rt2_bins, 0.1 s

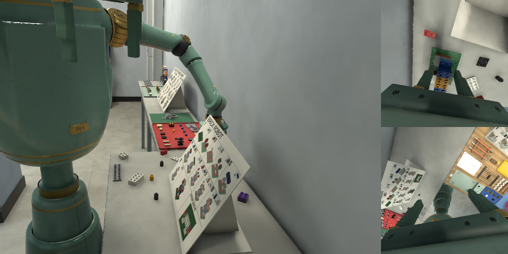R 452 -146 528, 0 0 -100, 0 -100 0, 110. L 298 524 82, 0 0 -100, -70 -72 0, 48. Base. Camera 797 -432 567, -51 79 -34, 83 55 6

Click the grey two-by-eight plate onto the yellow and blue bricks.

0 128 128 128 128 128 128 0 128 128 128 128 128 128 145 128 128 128
